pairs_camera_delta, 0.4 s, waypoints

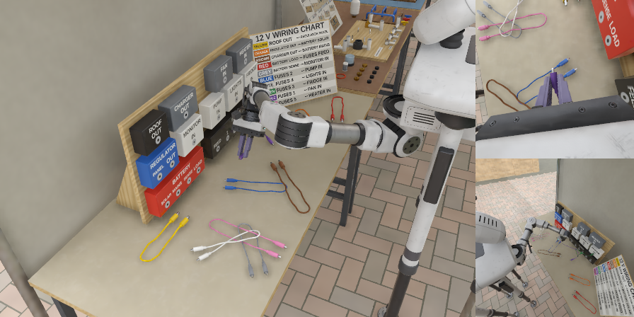R 19 -18 1533, -22 96 16, -87 -26 42, 12. Base. Camera 1051, -4 -79 -61

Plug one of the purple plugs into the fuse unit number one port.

position x=-1 y=+23 z=+17 rotation rx=+1.7 ry=-2.6 rz=-2.6 grip=-12 | base forward=+0 left=+0 turn_left=+0.0
